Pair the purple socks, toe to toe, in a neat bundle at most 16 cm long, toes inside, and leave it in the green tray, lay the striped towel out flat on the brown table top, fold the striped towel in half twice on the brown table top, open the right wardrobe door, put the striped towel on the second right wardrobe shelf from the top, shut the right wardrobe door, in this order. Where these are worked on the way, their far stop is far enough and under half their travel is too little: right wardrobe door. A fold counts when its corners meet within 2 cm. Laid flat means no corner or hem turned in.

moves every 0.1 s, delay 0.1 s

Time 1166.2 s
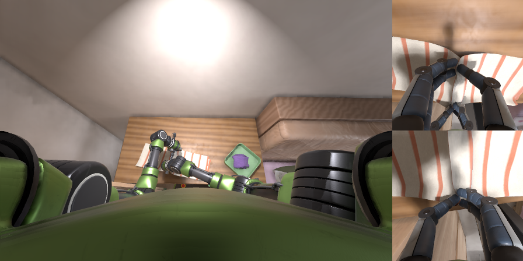C566 R453741283495600501599505486000t500496645i512507647m488508646e546655246 L458740316496600501599504486000t500507643i512492645m488491645e440655237 E500566

R494466497502499512500 L492467497501498507500
R494466497502499512500 L492467498501498508500
R493467497502498512500 L490467498501498508500
R491468497501498512500 L489468497501498509500
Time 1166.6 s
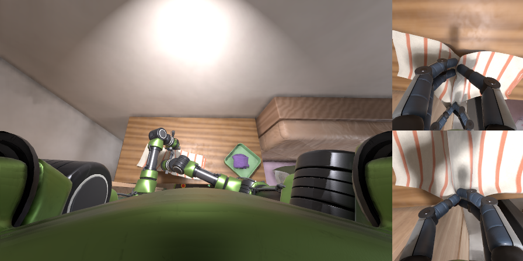C566 R450730282482598502598518488000t500496645i512507647m488508646e552655244 L455730316488599502598512487000t500507643i512492645m488491645e439654233 E500566

R490469496501498512500 L487468496501498510500
R489469496501498513500 L486469495501498511500
R488470495501498513500 L485469495500498511500
R488471494501498513500 L485469495500498511500
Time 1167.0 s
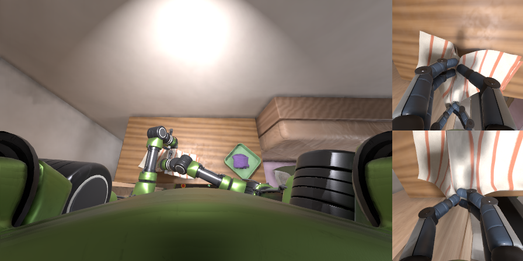C566 R447721282470595503595531490000t500496645i512507647m488508646e556655242 L450721315478597502597522490000t500507643i512492645m488491645e439654230 E500566

R486471494501498512500 L485469495501498510500
R486471494501498512500 L485469495501498510500
R485472494501498512500 L484470494501497510500t500482490
R485472493501498513500 L483471494501497511500
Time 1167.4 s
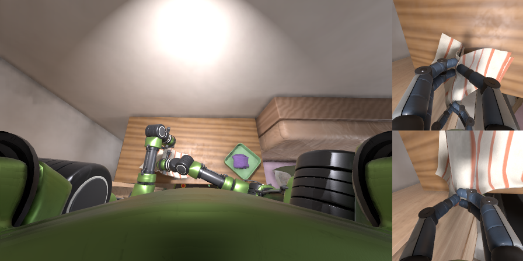C566 R442712280457590503590543492000t500496645i512507647m488508646e558654241 L445711314468595503594533492000t500507643i512492645m488491645e438653228 E500566

R484472493501498513500 L482472493500497511500
R484472493501498513500 L481473493500498511500
R483473493501498513500 L480473493500498511500
R483475492501498513500 L478474493501498511500
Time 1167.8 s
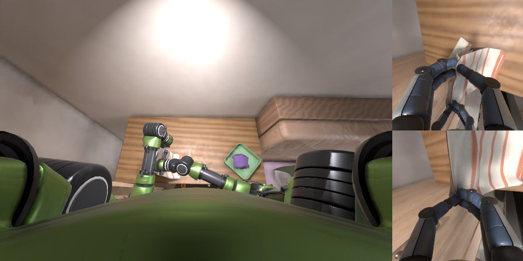C566 R437703278445584503584555495000t500496645i512507647m488508646e560654240 L439702312457590502590543495000t500507643i512492645m488491645e438653226 E500566

R483475492501498512500t500523486 L478474493501498510500
R482476492500498512500 L477474493501498510500
R480475492500498512500 L476474493500499510500
R479474493500498512500 L476475493500499510500
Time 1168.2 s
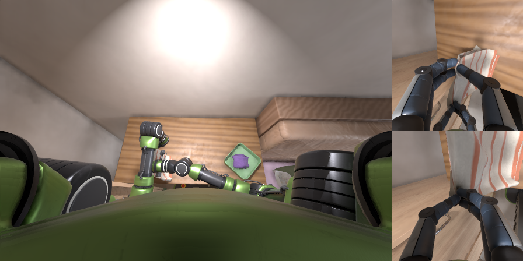C566 R431695276435576503576565497000t500496645i512507647m488508646e560654240 L432694310448585502585552497000t500507643i512492645m488491646e438653224 E500566

R478474494500499512500 L476476493500499510500
R477475494500499512500 L477477493500498510500
R477477494500499512500 L478479493500498509500
R477480495501499511500 L479481494500498508500
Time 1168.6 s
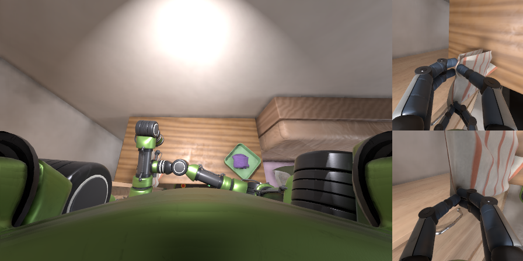C566 R424687274426567502567574498000t500496645i512507647m488508646e557655242 L424687308439579501579561498000t500507643i512492645m488491646e439652224 E500566

R480484496501499509500 L482485495500499507500
R485488497500499507500 L485487496500499506500
R491492498
L495495498
